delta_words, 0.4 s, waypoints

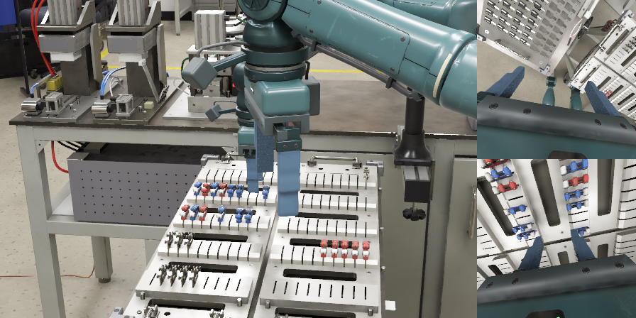R 20 563 1316, 1 100 0, 17 0 99, 50. L 33 314 730, 0 100 0, -16 0 99, 110. Base. Camera 1432, -1 37 93, 100 2 0

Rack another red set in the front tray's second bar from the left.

R left 55 down 21 away 60 tipaway 0 L down 1 B500500500
